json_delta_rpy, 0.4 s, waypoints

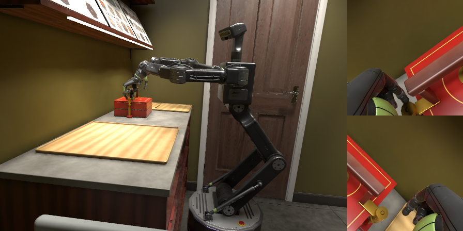R 667 -217 1032, 0 0 -100, 98 19 0, 22, tips 15 21 124, 16 73 125, 6 43 74, -10 40 66, -21 39 59. L 674 60 993, 0 0 -100, -100 -3 0, 10, tips 14 -30 125, 15 -65 125, 7 -44 75, -10 -42 67, -21 -41 60. Base. Camera 289 1425 1196, 7 -97 -22, -100 -8 4

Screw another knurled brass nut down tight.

{"right": {"position": {"x": 0.1, "y": 0.2, "z": -0.1}, "thumb": {"thumb_x": 0.1, "thumb_y": -0.2, "thumb_z": 0.1}, "index": {"index_x": 0.0, "index_y": -0.1, "index_z": 0.0}, "middle": {"middle_x": 0.0, "middle_y": 0.1, "middle_z": 0.2}, "ring": {"ring_x": 0.0, "ring_y": 0.3, "ring_z": -0.8}, "little": {"little_x": 0.4, "little_y": -0.2, "little_z": 0.0}}, "left": {"position": {"x": 0.4, "y": 0.1, "z": -1.1}, "grip": 0.00, "thumb": {"thumb_x": -5.9, "thumb_y": -13.1, "thumb_z": -1.8}, "index": {"index_x": 6.9, "index_y": 11.5, "index_z": -2.2}, "middle": {"middle_x": 0.0, "middle_y": 0.0, "middle_z": 0.1}, "ring": {"ring_x": 0.0, "ring_y": 0.0, "ring_z": 0.1}, "little": {"little_x": 0.3, "little_y": 0.0, "little_z": -0.8}}}
